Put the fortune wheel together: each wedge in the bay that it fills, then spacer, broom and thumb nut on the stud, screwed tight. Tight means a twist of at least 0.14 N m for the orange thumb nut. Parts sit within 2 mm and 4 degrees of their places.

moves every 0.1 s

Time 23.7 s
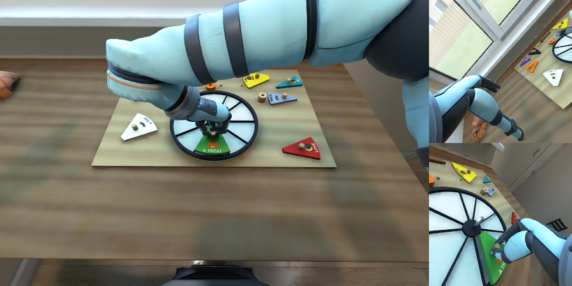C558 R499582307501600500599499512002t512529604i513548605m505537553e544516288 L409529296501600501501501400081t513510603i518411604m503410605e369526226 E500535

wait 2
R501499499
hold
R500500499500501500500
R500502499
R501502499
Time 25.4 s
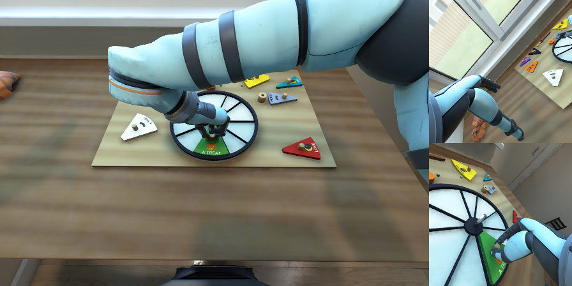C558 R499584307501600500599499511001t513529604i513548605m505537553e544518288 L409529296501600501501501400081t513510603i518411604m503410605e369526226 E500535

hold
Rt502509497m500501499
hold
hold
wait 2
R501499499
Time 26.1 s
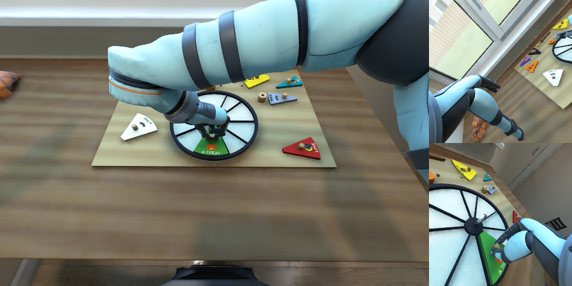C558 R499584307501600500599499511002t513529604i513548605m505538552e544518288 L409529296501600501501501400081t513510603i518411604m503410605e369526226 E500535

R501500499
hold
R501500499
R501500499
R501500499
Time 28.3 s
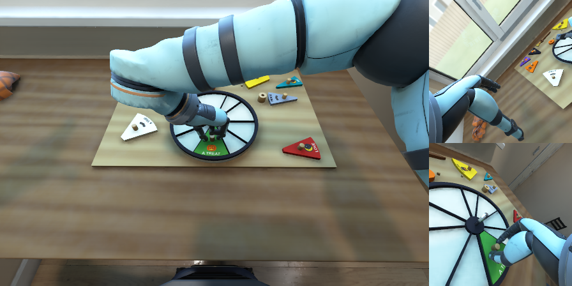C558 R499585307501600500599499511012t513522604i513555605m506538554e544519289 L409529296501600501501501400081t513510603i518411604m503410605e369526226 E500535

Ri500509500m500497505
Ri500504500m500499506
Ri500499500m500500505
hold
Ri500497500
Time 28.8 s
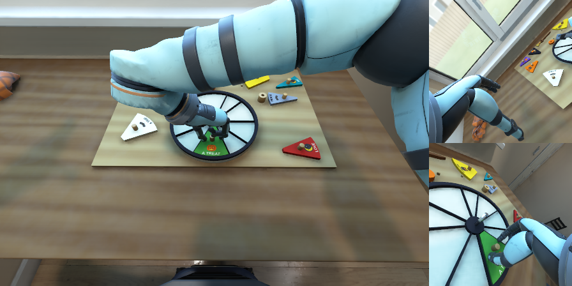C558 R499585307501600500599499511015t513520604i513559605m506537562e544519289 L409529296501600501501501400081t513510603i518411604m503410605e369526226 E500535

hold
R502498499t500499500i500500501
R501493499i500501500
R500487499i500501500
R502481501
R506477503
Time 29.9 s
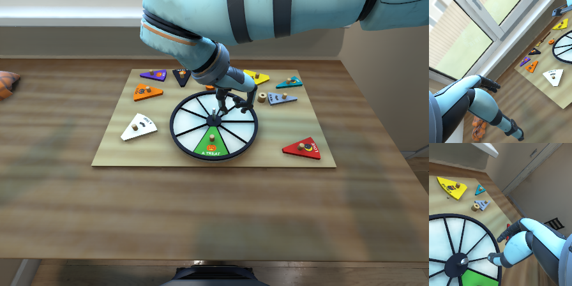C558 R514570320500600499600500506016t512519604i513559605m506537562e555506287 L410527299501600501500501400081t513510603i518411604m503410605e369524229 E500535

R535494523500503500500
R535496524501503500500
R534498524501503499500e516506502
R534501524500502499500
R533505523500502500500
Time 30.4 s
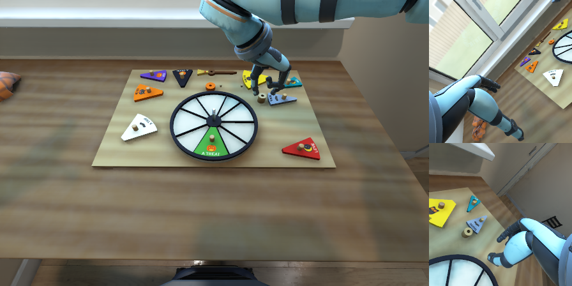C557 R533569333501600499600499501016t512519604i513559605m506537562e566507287 L410527299501600501500501400081t513510603i518411604m503410605e369525229 E500535

R533510523501502500500
R534513524501502500500
R530513522
R525513519501501500500
R516515512
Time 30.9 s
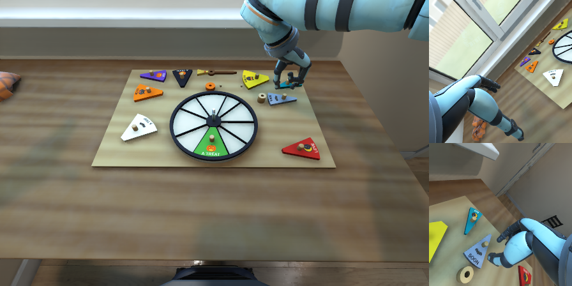C557 R549577346500600499600500497016t512519604i513559605m506537562e571514289 L410527299501600501500501400081t513510603i518411604m503410605e369525229 E500535

R509517505
R504515501
R502511499
R501506499
R501503499
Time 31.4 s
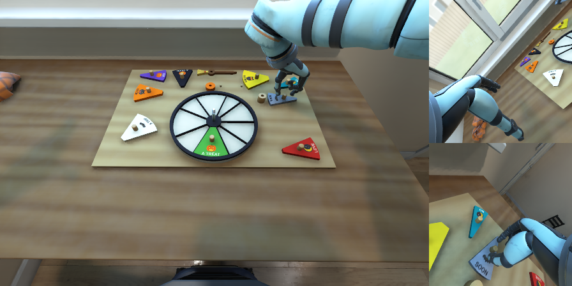C557 R552584348500600499600500497016t512519604i513559605m506537562e572519291 L410527299501600501500501400081t513510603i518411604m503410605e369525229 E500535

R501501498
R501501498
R501500498
hold
hold
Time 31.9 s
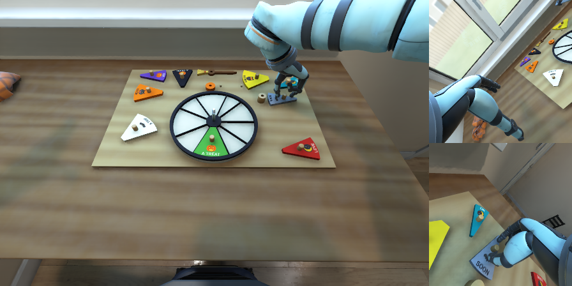C557 R552585348500600499600500497016t512519604i513559605m506537562e573519291 L410527299501600501500501400081t513510603i518411604m503410605e369525229 E500535

R501500497t500501500i500499500
R501501496t500502500i500497500
Rt501506499i501493499m500500499
R501499498t500504500i500496500m500500501
Ri500496500
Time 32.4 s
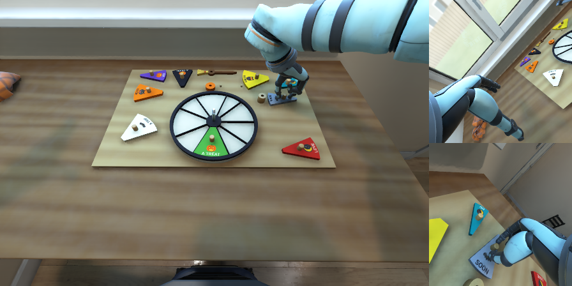C557 R552586347500600499600500497009t513524604i513554605m506537562e573520291 L410527299501600501500501400081t513510603i518411604m503410605e369525229 E500535

Rt500502501i500497501
Rt500503500i500496500
Rt500503500i500495500
Rt500504500i501494500
Rt500504500i501495500
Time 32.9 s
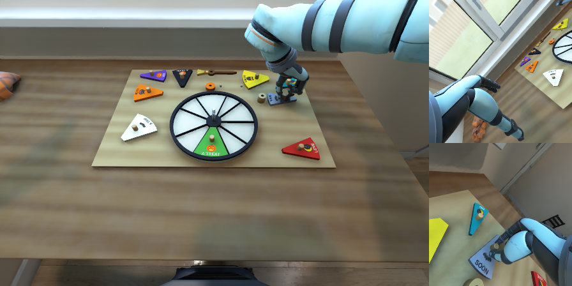C557 R552586347500600499600500497004t513527604i514549606m506537563e573520291 L410527299501600501500501400081t513510603i518411604m503410605e369525229 E500535

Rt500502500
Rt500503499i500495498m500500499
Rt500507497i501491496m500500497
Rt501511496i502489495
Ri502490496m500500497
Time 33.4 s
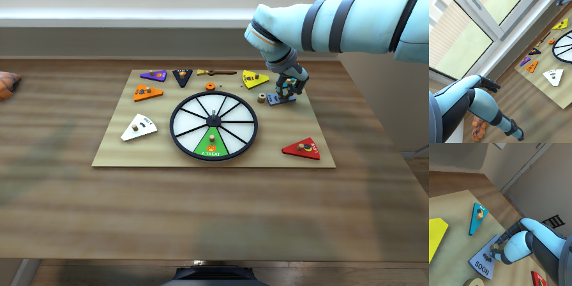C557 R552586347500600499600500497002t513527604i514546605m506537560e573520291 L410527299501600501500501400081t513510603i518411604m503410605e369525229 E500535

Rt501511497m500500497
hold
Rm500500497
hold
R501495499
R501491499m500500498
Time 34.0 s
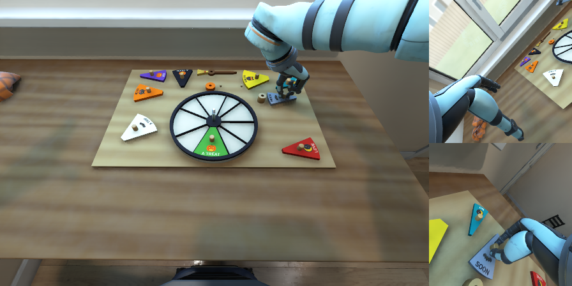C557 R552585347500600499600500497002t513528604i514547605m506537556e573519290 L410527299501600501500501400081t513510603i518411604m503410605e369525229 E500535

R500485499500499500500
R499482499500498500500
R497481497500494500500t502510497m500500498
R495482493500489500500
R491485489500484500500e508491495
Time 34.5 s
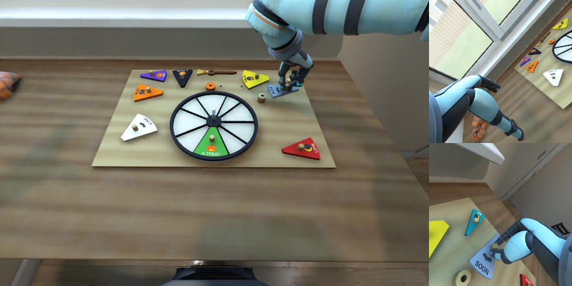C557 R550576345501600499599499510002t513528604i514547605m506537553e574513288 L410527299501600501500501400081t513510603i518411604m503410605e369525229 E500535

R488489487500482500500
R488491487500481500500
R488493488500481500500
R488494488500481500500
R489496489499481500500
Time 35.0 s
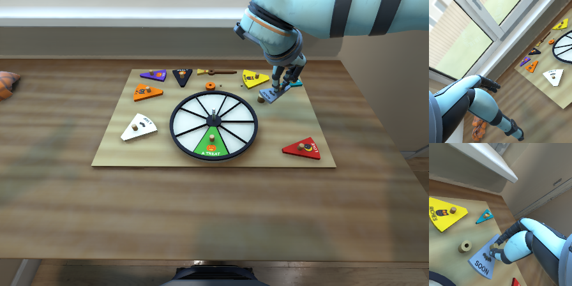C558 R542573339502600500589499545002t513528604i514547605m506537553e579508285 L410527299501600501500501400081t513510603i518411604m503410605e369525229 E500535

R490496490499481500500
R490495490500481501500
R490496489500481501500
R491496489500480500500
R490496491500480500500
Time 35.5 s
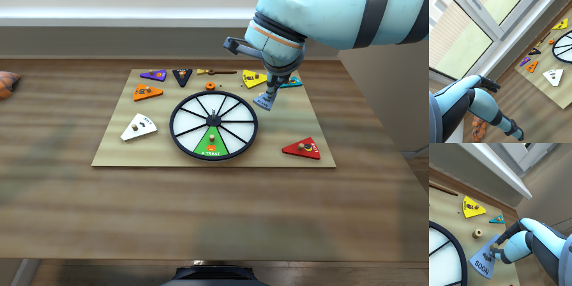C558 R536571334502600501566498575002t513528604i514547605m506537553e585506282 L410527299501600501500501400081t513510603i518411604m503410605e369525229 E500535

R490497491499481501500
R490499490499481501500e510507499
R489498490500481500500
R489498489500481500500
R490498489500481501500
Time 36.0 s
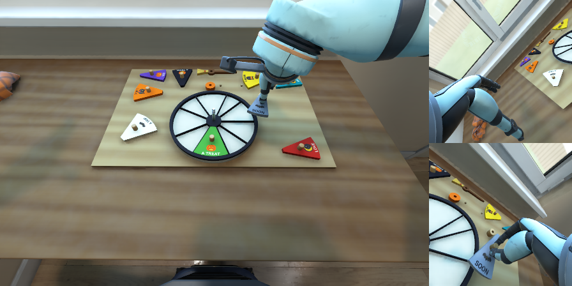C558 R529571329501600501535499594002t513528604i514547605m506537553e589507280 L410527299501600501500501400081t513510603i518411604m503410605e369525229 E500535

R490499489500481501500
R489499489500481500500
R489500490500481500500
R488501490500480501500
R489501489499480501500
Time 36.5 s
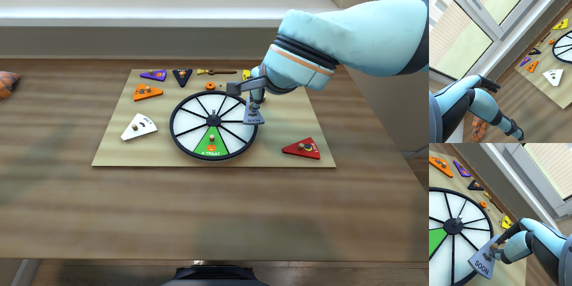C558 R523572323501600501498499600002t513528604i514547605m506537553e594509279 L410527299501600501500501400081t513510603i518411604m503410605e369525229 E500535

R490500489499481500500
R489500489500481500500
R487500489500482501500
R487500489500483501500
R488502488500485500500
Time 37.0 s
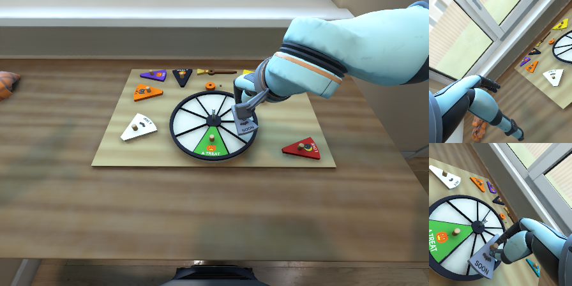C558 R515572318501600501464499593002t513528604i514547605m506537553e596512279 L410527299501600501500501400081t513510603i518411604m503410605e369525229 E500535

R489506488500487500500
R490508489500489501500
R492510492500492501500
R494511494499495500500
R496508495500497500500
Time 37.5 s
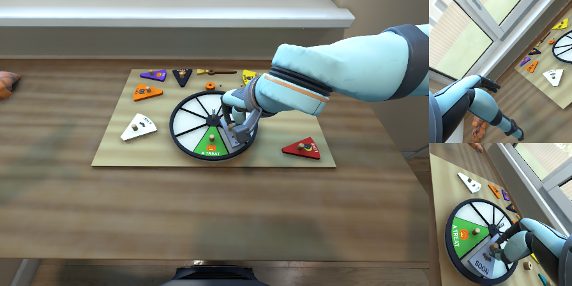C558 R510578314501600501450500586002t513528604i514547605m506537553e595515281 L410527299501600501500501400081t513510603i518411604m503410605e369525229 E500535

R497504496500498501500
R498502497
R499501498500499500500
R500501498
hold
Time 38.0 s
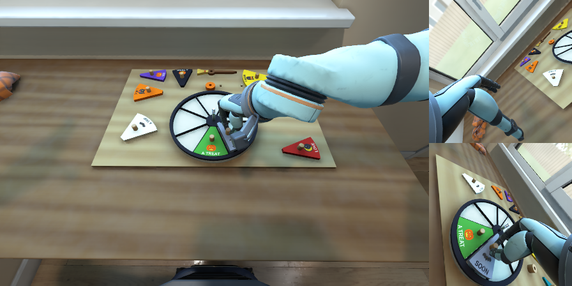C558 R509580313500600501448499585002t513528604i514547605m506537553e594516282 L410527299501600501500501400081t513510603i518411604m503410605e369525229 E500535

R501500499t501508498i500494498m500501499
Rt501505499i500497499m500501500
Rm500500502
hold
hold
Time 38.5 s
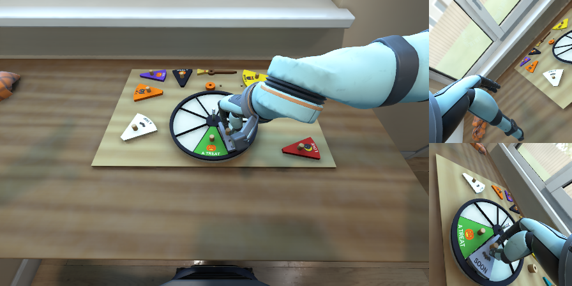C558 R509580313500600501448499585002t514528604i513548605m506537555e594516282 L410527299501600501500501400081t513510603i518411604m503410605e369525229 E500535

hold
R501499500
hold
R502499499
R502500499
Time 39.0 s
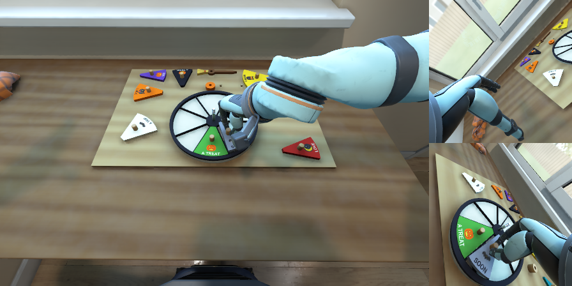C558 R510580313500600501448499585002t514528604i513548605m506537555e594517282 L410527299501600501500501400081t513510603i518411604m503410605e369525229 E500535

hold
R501500499
R500501499
R500501499
R501501500
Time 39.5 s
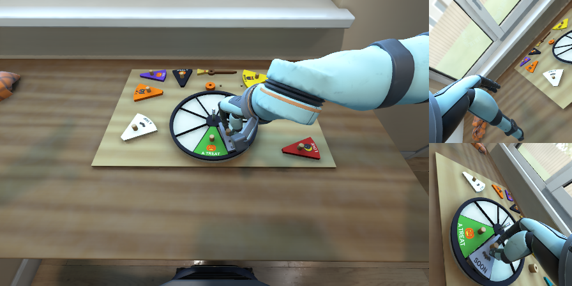C557 R509581313500600501448499585002t514528604i513548605m506537555e594517282 L410527299501600501500501400081t513510603i518411604m503410605e369525229 E500535

R501502500t500505498i501494498m500500501
R501498499t500507498i501493498
Rm500500499
hold
hold
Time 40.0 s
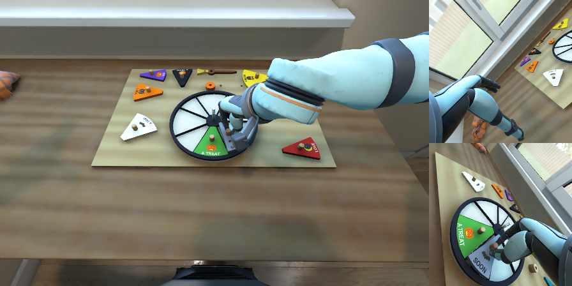C558 R510581313500600501448499585002t513528604i513547605m506537554e594517282 L410527299501600501500501400081t513510603i518411604m503410605e369525229 E500535

hold
hold
R500498499500498500500t500504499i500496499
R500498499500496500500t499500500i500499500m500500501
R501498499500494500500m500500502
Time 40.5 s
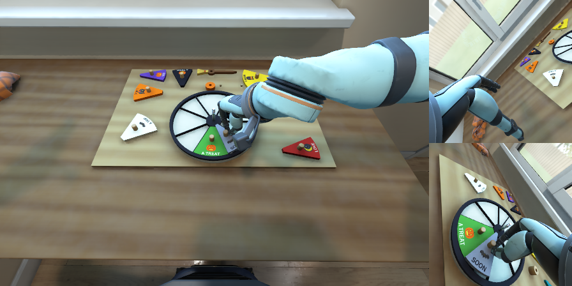C558 R509581313500600501444499583000t513532603i514543605m506537555e594517282 L410527299501600501500501400081t513510603i518411604m503410605e369525229 E500535

R501497499500493500500
R501497499500494500500i500498499m500500502
R501498498500496500500
R501499498
R501499499500499501500i500499500
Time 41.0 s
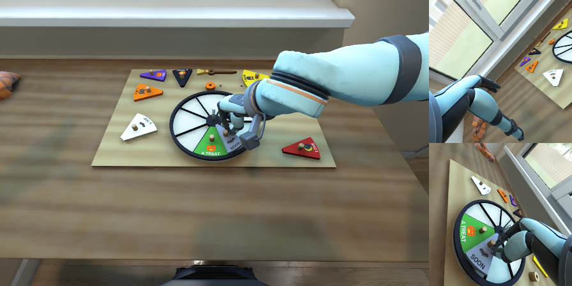C558 R509581313500600501438499578000t513531603i514543604m506537557e596517281 L410527299501600501500501400081t513510603i518411604m503410605e369525229 E500535

R501500499
R501500498
Rt500501500
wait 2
Rt500499500i500499500m500500501
Rt500495501i499506501m500500503
Rt500490501i499513501m499500505
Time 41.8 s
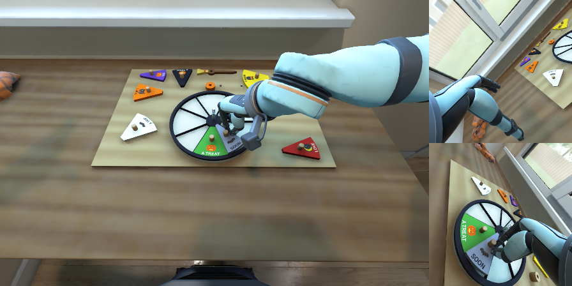C558 R510581313500600501438499578000t513531604i514544605m506537558e596518281 L410527299501600501500501400081t513510603i518411604m503410605e369525229 E500535

Rt500489501i499515500
Ri499512500m500500502
Rm500500501
Rt500498500
hold
hold
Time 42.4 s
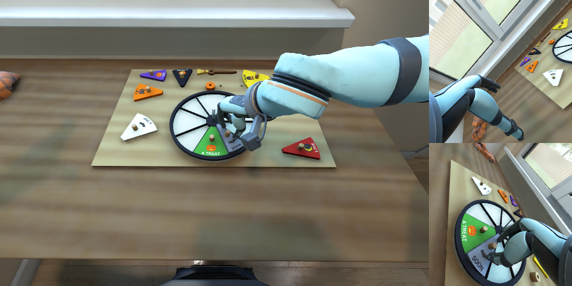C558 R510581313500600501438499578016t513520604i513559605m505537562e596518281 L410527299501600501500501400081t513510603i518411604m503410605e369525229 E500535

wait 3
R500498498
R499498496
R499498496
R499498496
R499498497
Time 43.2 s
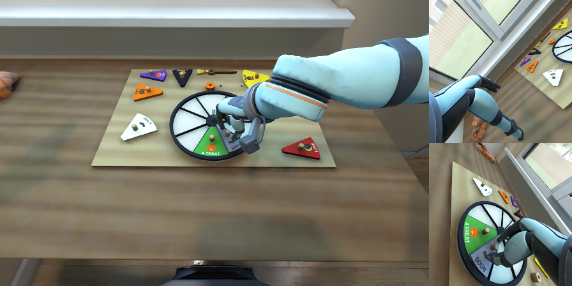C558 R509581311500600501438499578016t513520604i513559605m505537562e596518281 L410527299501600501500501400081t513510603i518411604m503410605e369525229 E500535

hold
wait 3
R501499499t500503500i500497500
Rt501507499i501493499m500500498
Rt500505500i500495500m500499500
Rt500504500i500495500m500500501
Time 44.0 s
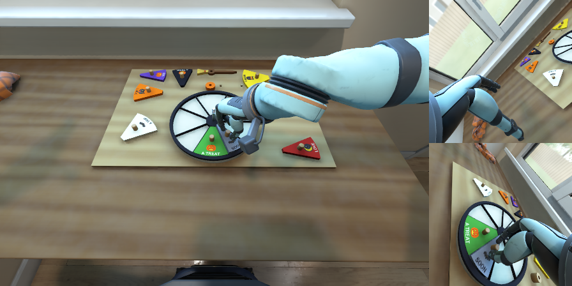C558 R509581311500600501438499578008t513525604i513554605m505536561e596518281 L410527299501600501500501400081t513510603i518411604m503410605e369525229 E500535

Rt500503500i500496500
Rt499503500i500495500
Rt499504500i500495500
Ri500495500
Rt500504500i501495500
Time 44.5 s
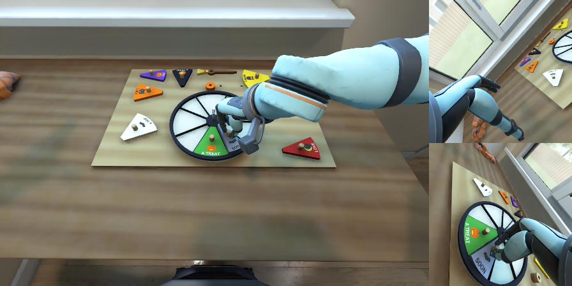C558 R509581311500600501438499578003t512528605i513549606m505537563e596518281 L410527299501600501500501400081t513510603i518411604m503410605e369525229 E500535

Rt501502499i501497499
Rt501505499i501494498m500500498
Rt501505498m500500497
Rt501506498i501493498
Rt501506498m500500497
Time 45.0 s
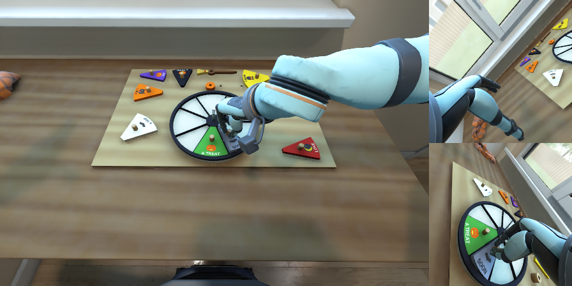C558 R509581311500600501438499578000t513532603i514545605m505537560e596518281 L410527299501600501500501400081t513510603i518411604m503410605e369525229 E500535

Rm500500497
R501499499t500503500i500497499
Rt499497501i499504501m500500504
Rt499500501
Rt499502501
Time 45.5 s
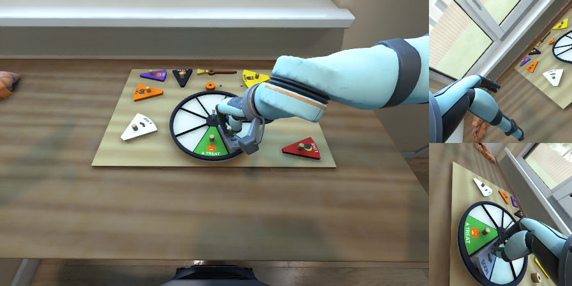C557 R509581311500600501438499578000t513532604i514546605m505537562e596518281 L410527299501600501500501400081t513510603i518411604m503410605e369525229 E500535

R501498499
Rt500504500
Rt500501500i500499500
Rt500498500i500501500
Rt500491500i499506500
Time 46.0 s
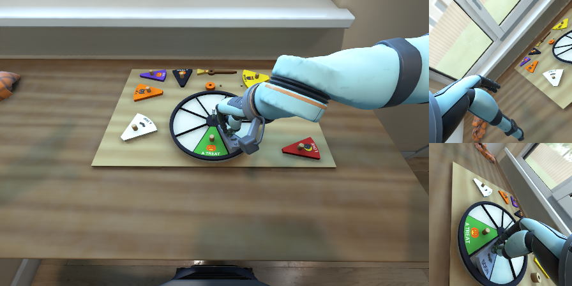C557 R509581311500600501438499578000t512534604i513547605m505537562e596518281 L410527299501600501500501400081t513510603i518411604m503410605e369525229 E500535

Rt500486500i499511500
Rt500487500i499511500
hold
hold
hold
hold
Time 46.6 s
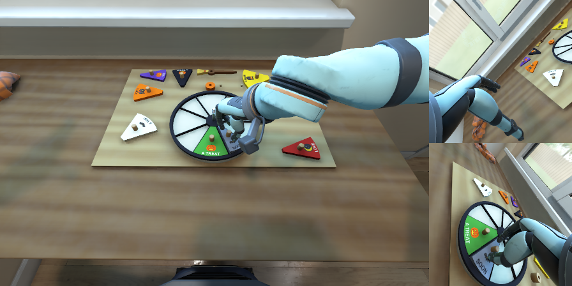C558 R509581311500600501438499578016t512520604i512559605m505537563e596518281 L410527299501600501500501400081t513510603i518411604m503410605e369525229 E500535

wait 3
R502499500
R502500500
R502500500
R502499501
R502499501
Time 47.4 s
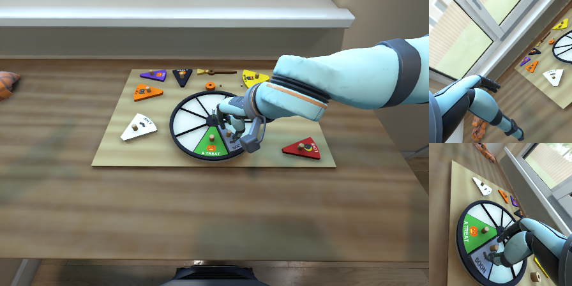C558 R509581312500600501438499578016t512520604i512559605m505537563e596518281 L410527299501600501500501400081t513510603i518411604m503410605e369525229 E500535

hold
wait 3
R501500499t500503500i500498500
R501501498t501506499i501495499m500499498
Rt500505500i500495500m500499500
Rt500504500i500496500
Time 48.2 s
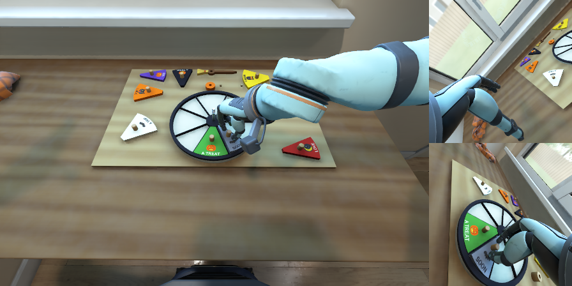C558 R509582312500600501438499578010t513524604i513555605m505536562e596518281 L410527299501600501500501400081t513510603i518411604m503410605e369525229 E500535

Rt500503500i500497500m500500501
Rt500503500i500496500
Rt500504500i500496500
Ri500496500
Rt500504500i501495500
Rt500504500i500501500
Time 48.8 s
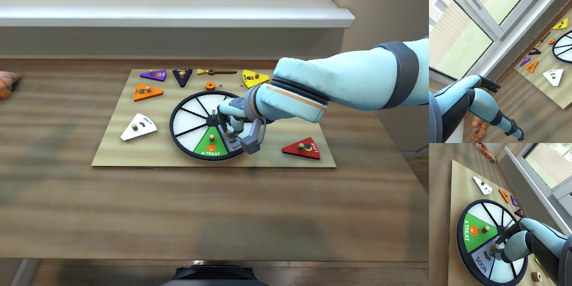C558 R509582312500600501438499578003t513529604i513551606m505536562e596518281 L410527299501600501500501400081t513510603i518411604m503410605e369525229 E500535

Rt500502499i500497499
Rt500504498i501494498m500500498
Ri501493498m500500497
Rt500505499i501493498
Rm500500497
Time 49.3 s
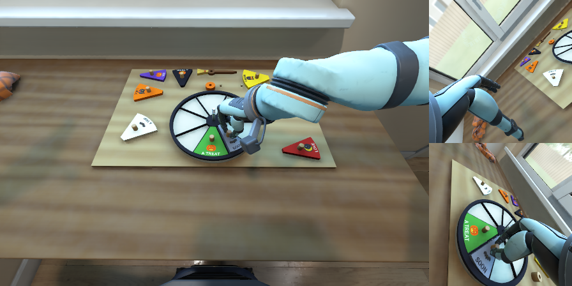C558 R509582312500600501438499578002t513529604i513550605m505536560e596518281 L410527299501600501500501400081t513510603i518411604m503410605e369525229 E500535

Rm500500497
hold
hold
Rm500500498
R501499499500499500500
R501499500
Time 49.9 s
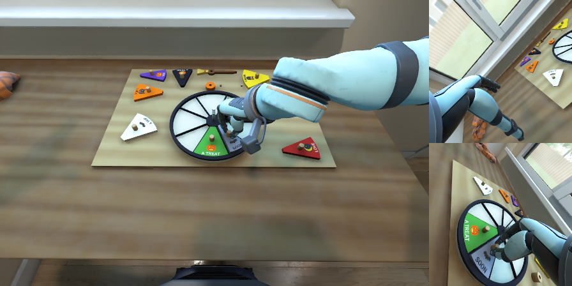C558 R509582312500600501437499578001t513529605i513550605m505537556e596518281 L410527299501600501500501400081t513510603i518411604m503410605e369525229 E500535

R501498500500498500500
hold
hold
hold
R500499499
R500500499
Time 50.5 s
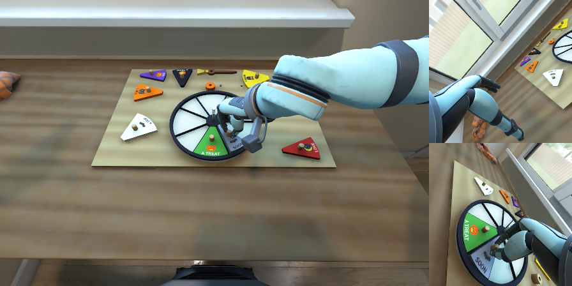C558 R509582312500600501436499577002t513529605i513549605m505537556e596518281 L410527299501600501500501400081t513510603i518411604m503410605e369525229 E500535

hold
R500500499
R500501498
hold
R501500499
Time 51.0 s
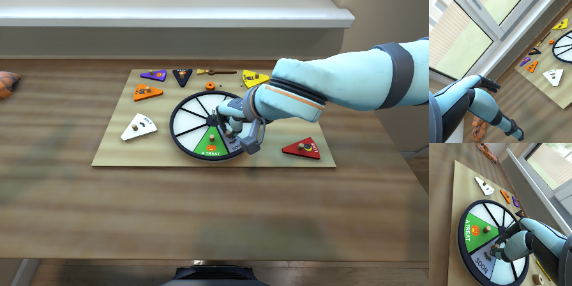C557 R509583312500600501436499577002t513529605i513549605m505537556e596519282 L410527299501600501500501400081t513510603i518411604m503410605e369525230 E500535

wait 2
Rt500503499i500498499
Rt501500500i500499500
Rt500499500i500501500
Rt500498500i500502500
Rt500498500i500502500
Rt500497500i500503500
Rt500493500i500507500m500500502
Rm500501503
Rm500501503
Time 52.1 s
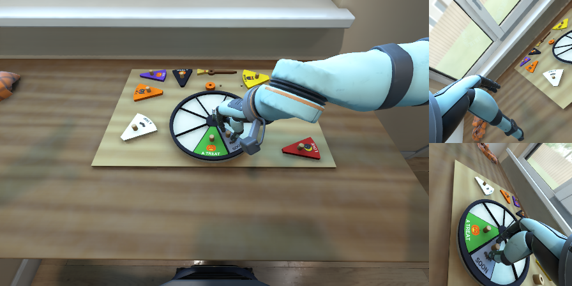C558 R509583312500600501436499577012t513522605i513556605m506537557e596519282 L410527299501600501500501400081t513510603i518411604m503410605e369525229 E500535

Rm500501503
hold
Rm500500502
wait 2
R500492499t500499500i499501500m500500501
R501485498
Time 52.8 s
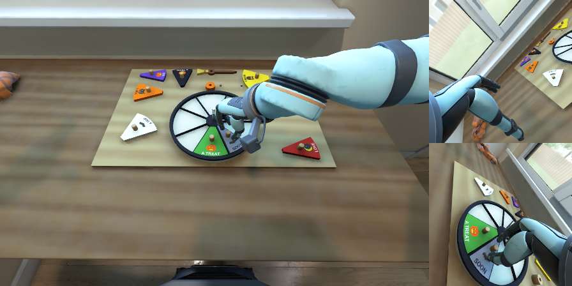C558 R509581312500600501436499577016t513520605i513559605m506537561e596518281 L410527299501600501500501400081t513510603i518411604m503410605e369525229 E500535

R507481497
R515479496500501500500m500499501
R529483494500503500500
R541489492500505500500
R547493491500506500500
